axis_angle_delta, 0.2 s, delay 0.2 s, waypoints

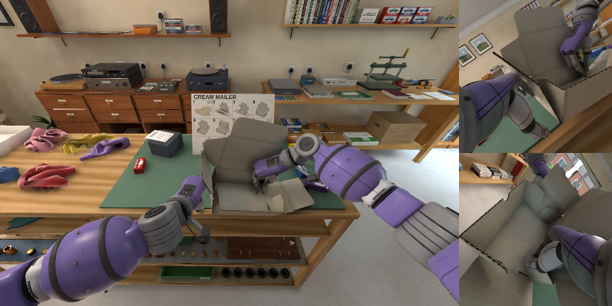R 573 -108 896, 19 10 -98, -1 99 10, 0, tips 22 39 125, 17 49 123, 6 45 62, -10 44 56. L 505 78 925, 45 -11 -89, -87 17 -46, 50, tips 15 -2 124, 14 -91 126, 6 -44 74, -10 -40 66. Base. Head 0 38. Camera 153 0 1370, 79 0 -62, 0 -100 0

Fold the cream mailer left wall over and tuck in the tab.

right position: -0.5 0.4 -1.5; rotation: -0.12 0.71 0.70 1.5; thumb: -0.1 4.4 -2.7; index: 0.7 -3.2 -2.2; middle: 0.0 0.0 0.0; ring: 0.0 -0.1 0.0
left position: -0.3 0.8 -1.4; rotation: -0.49 0.68 -0.55 11.6; gripper: 5.1; thumb: 0.0 0.0 0.0; index: 0.5 0.0 0.1; middle: 0.0 0.0 0.0; ring: 0.0 0.0 0.0
base: 0.0 -0.1 -0.1
head: -0.1 0.0
